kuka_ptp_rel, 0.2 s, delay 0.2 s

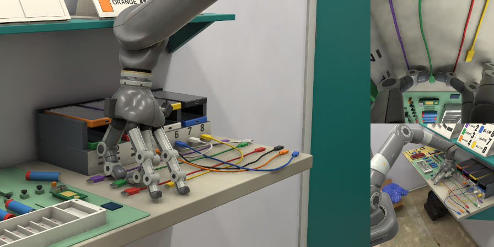R joints -50 64 -36 70 -110 -69 20, 640 399 7, -3 19 -98, -100 -3 3, 9, tips 0 -18 158, 30 118 162, 0 14 160, -30 112 167. Torso joints 780. Camera -204 1061 352, 70 -68 -22, -70 -72 -1

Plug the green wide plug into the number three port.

PTP_REL {A1 -0.09, A2 -0.76, A3 -0.23, A4 0.00, A5 -0.23, A6 -0.82, A7 0.65}
GRIP(0.0)
SET_index({index_x 0.0, index_y -1.8, index_z 0.8})
SET_ring({ring_x 0.0, ring_y 2.0, ring_z -1.4})
